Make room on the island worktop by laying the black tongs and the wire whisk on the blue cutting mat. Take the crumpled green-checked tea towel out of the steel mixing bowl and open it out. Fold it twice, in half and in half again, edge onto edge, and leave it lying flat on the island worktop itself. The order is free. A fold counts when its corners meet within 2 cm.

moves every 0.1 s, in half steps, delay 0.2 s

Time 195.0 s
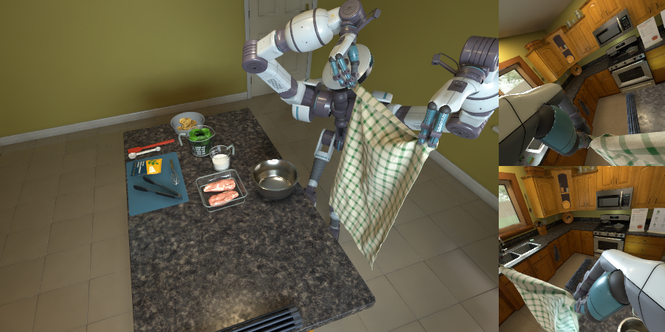C541 R583631512531581450415500448000t522547653i531564655m506560653e500642600 L612633426483596480564526572000t521453654i531437655m505440654e696670506

hold
hold
hold
R500520500504502502500 L498520500
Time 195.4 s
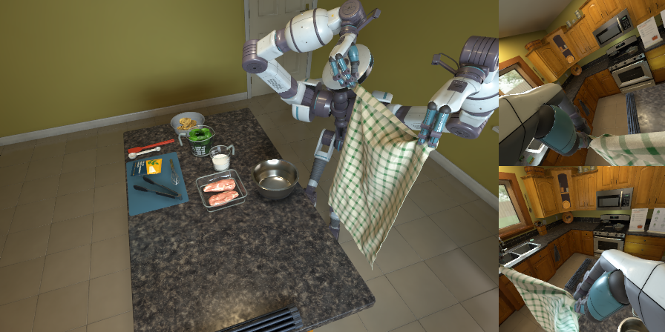C541 R583631512531581450415500448000t522547653i531564655m506560653e500642600 L612633426483596480564526572000t521453654i531437655m505440654e696670506

R500542500506504504500 L496542498502500498500
R504570498508504504500 L496570494
R504588498512504506500e490516488 L496592492502500498500e542550492
R502606498514506508500e492518484 L494608494504500498500e548558494
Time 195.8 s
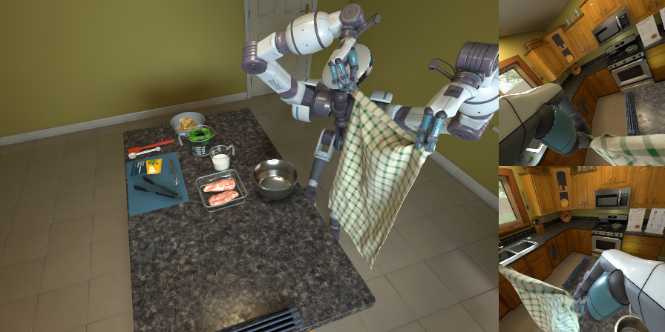C541 R583639512528583452414500449000t522547653i531564655m506560653e499644598 L611641426484597481564525573000t521453654i531437655m505440654e700675505

R504612500516508508500e494520478 L494614498504500498500e546560494
R504616502516508508500e496524472 L492616498e544562496
R502614500516506508500e498524470 L492616496504500498500e540558498
R502612500516506506500e500524470 L492618496e536556498
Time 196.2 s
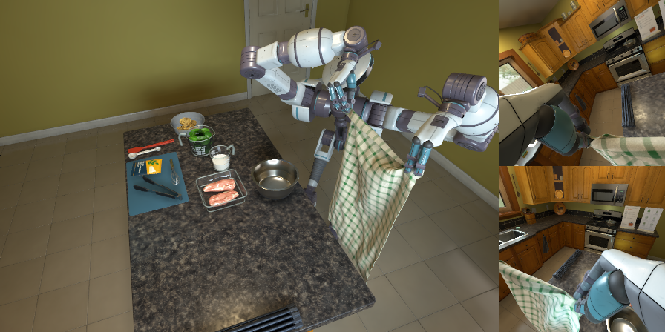C541 R583666512521589460411500454000t522548653i531564655m506560653e497648594 L610668425485597482564523573000t521453654i531437655m505440654e710688503

R502614498516506506500e502524466 L492618496504502498500e532552502
R502614500516506508500e506526464 L492618496504502498500e530550502
R502612500516506508500e508528462 L490614496504500498500e526546502
R496608500516508508500e506530464 L482616494504500498500e516544498
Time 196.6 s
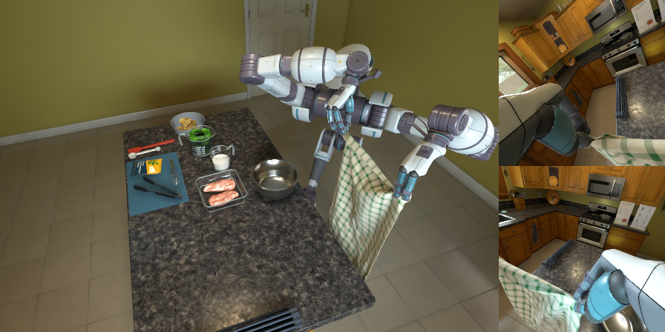C541 R583690512514594470409500458000t522548653i531564655m506560653e497654587 L608693425487598485565520573000t521452654i531437655m505440654e717699504

R486606496516508508500e502532466 L468612492e504538494
R464598492516508508500e490536476 L450602488
R444592488516508506500e478542486 L432588486
R422576486516510506500e466534504 L412568486
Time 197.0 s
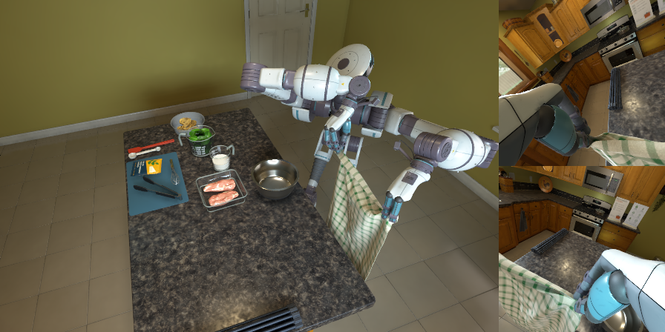C541 R578711512507598480407500464000t522548653i531564655m506560653e497660581 L601715423488598486565518574000t521452654i531437655m505440654e718707502

R406562484514510504500e464510528 L400550484496500502500
R398544482512510504500e462502538 L394538482
R398532482510510504500e458514534 L396530482496500504500
R398528480510510504500e458524528 L394526482496500504500
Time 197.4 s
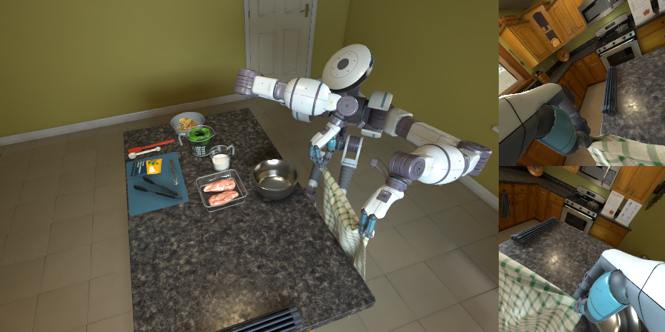C541 R561723509504599488405500469000t522548653i531565655m506560653e489665585 L583725420487598485565519573000t521452654i531437655m505440654e705710496

R396532478510510504500e458528526 L392530480494500504500
R396536478510508504500e462530522 L392534478494498504500
R398540478508508504500e464532520 L396536480494498504500
R406544480506508504500e468532518 L400542482494500504500
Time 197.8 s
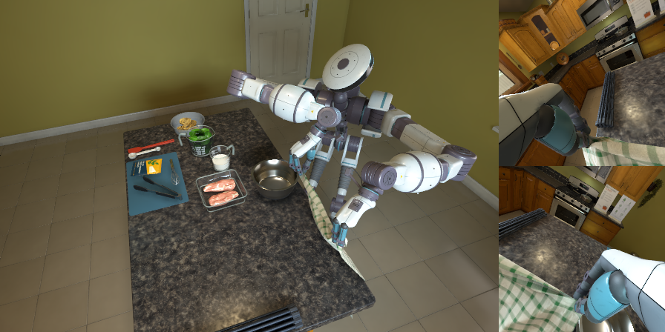C541 R540730505501600496403500476000t522548653i531565655m506560653e481671590 L560731416485597483565522573000t521452654i531437655m505440654e688711490

R410548482506506502500e468534518 L404546482492500506500
R412554482e466536522 L412552482490500510500
R414558482 L416558484486500512500
R420564486498500502500 L422564486484500512500
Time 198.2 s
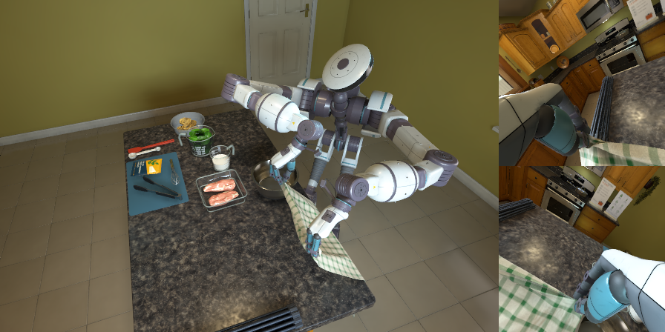C541 R518741501500600501402501480000t522548653i531565655m506560653e474678594 L538742412480596478563529572000t521452654i531437655m505440654e671715487

R424564486 L422566486484500512500
R428568486e474540516 L426568484484500514500
R428568484e478536514 L428572484486500514500
R430570484e480536512 L430572484486498512500
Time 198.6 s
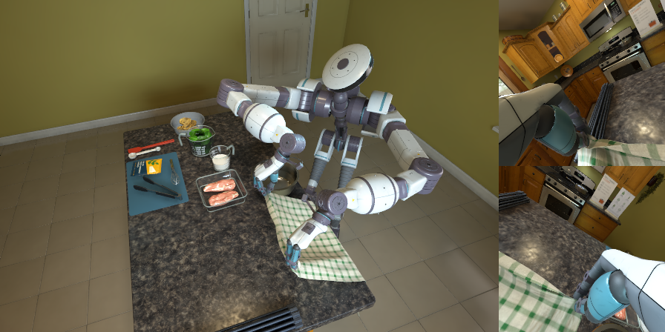C541 R503753498500600501402500480000t522548653i531565655m506560653e467687598 L523754409474592470561540568000t521453654i531437655m505440654e660725486

R430570486e480536514 L428572486484498512500
R428568486 L426572486484500514500
R428564486 L428570486486500512500
R430554484e482548510 L430560484488500510500
